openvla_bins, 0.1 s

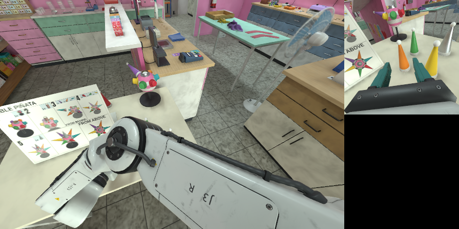R -240 162 530, 21 -54 82, 98 17 -13, 59. Base. Head -20 52. Camera 1399, 0 -62 -79

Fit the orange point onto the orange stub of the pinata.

129 127 131 128 128 128 160 128 128 128 128 128
